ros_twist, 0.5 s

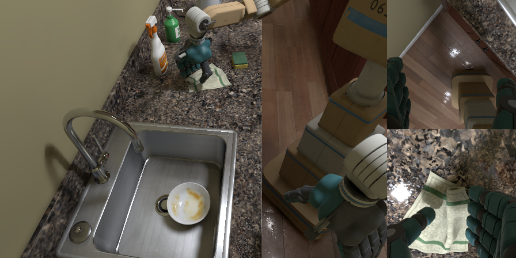R 472 -527 923, 1 -13 -99, 9 -99 14, 56, tips 0 -43 180, 43 39 183, 14 39 183, -14 39 183, -43 39 183. L 653 242 1037, 0 0 -100, 0 -100 0, 156, tips 0 97 180, 43 -93 183, 14 -93 183, -14 -93 183, -43 -93 183. Camera 974 258 1650, -32 -56 -77, -81 58 -8

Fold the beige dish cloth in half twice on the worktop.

right_twist: {linear: {x: 0.026, y: 0.002, z: 0.002}, angular: {x: -0.07, y: 0.00, z: 0.00}}
right_gripper: {position: 0.038}
right_thumb: {thumb_x: 0.000, thumb_y: 0.012, thumb_z: -0.002}
right_index: {index_x: 0.000, index_y: -0.007, index_z: 0.000}
right_middle: {middle_x: 0.000, middle_y: -0.007, middle_z: 0.000}
right_ring: {ring_x: 0.000, ring_y: -0.007, ring_z: 0.000}
right_little: {little_x: 0.000, little_y: -0.007, little_z: 0.000}
left_twist: {linear: {x: 0.000, y: 0.000, z: 0.000}, angular: {x: 0.00, y: 0.00, z: 0.00}}
left_gripper: {position: 0.156}
left_thumb: {thumb_x: 0.000, thumb_y: 0.000, thumb_z: 0.000}
left_index: {index_x: 0.000, index_y: 0.000, index_z: 0.000}
left_middle: {middle_x: 0.000, middle_y: 0.000, middle_z: 0.000}
left_ring: {ring_x: 0.000, ring_y: 0.000, ring_z: 0.000}
left_little: {little_x: 0.000, little_y: 0.000, little_z: 0.000}
